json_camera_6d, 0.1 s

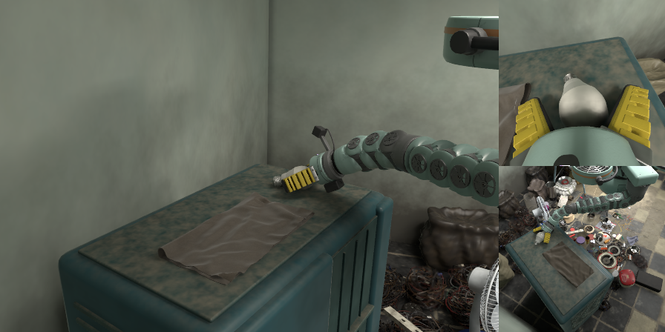R 116 31 1091, -72 31 63, 56 -28 78, 86. Camera 427, 0 -94 -34
{"arm": {"position": [0.116, 0.031, 1.091], "rotation": [-0.414, -0.910, -0.025, 0.561, -0.277, 0.780], "gripper": 0.086}}

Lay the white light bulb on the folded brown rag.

{"arm": {"position": [0.116, 0.031, 1.092], "rotation": [-0.412, -0.911, -0.023, 0.568, -0.276, 0.776], "gripper": 0.046}}
